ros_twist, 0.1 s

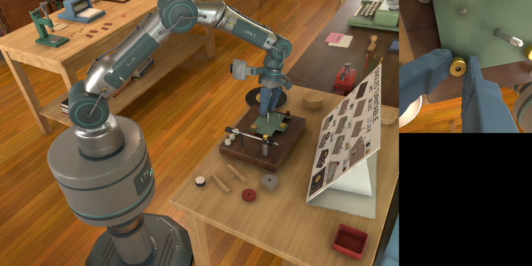R 569 278 71, -15 -18 -97, -64 -74 23, 19. Base. Camera 662 -810 876, -24 73 -63, 97 23 -10

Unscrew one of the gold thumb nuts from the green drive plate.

twist: {linear: {x: 0.015, y: 0.002, z: 0.000}, angular: {x: 0.01, y: -0.01, z: 2.25}}
gripper: {position: 0.013}
cmd_vel: {linear: {x: 0.000, y: 0.000}, angular: {z: 0.00}}
